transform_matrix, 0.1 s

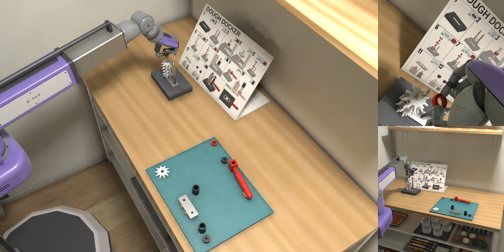R 805 -45 166, -7 3 -100, 96 -26 -7, 2, tips 18 31 104, 19 63 104, 7 33 76, -8 29 69, -17 31 61. Base. Camera 29 -940 1172, 45 44 -78, 70 -71 0
matrix: 0.263 0.962 -0.068 0.805 0.965 -0.262 0.026 -0.045 0.007 -0.073 -0.997 0.166; gripper: 0.002; thumb: 0.018 0.031 0.104; index: 0.019 0.063 0.104; middle: 0.007 0.033 0.076; ring: -0.008 0.029 0.069; little: -0.017 0.031 0.061
base: 0.000 0.000 0.000

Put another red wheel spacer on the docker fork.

matrix: 0.263 0.963 -0.063 0.820 0.965 -0.261 0.031 -0.033 0.014 -0.069 -0.998 0.162; gripper: 0.000; thumb: 0.018 0.032 0.103; index: 0.019 0.059 0.103; ring: -0.009 0.029 0.067; little: -0.016 0.031 0.062
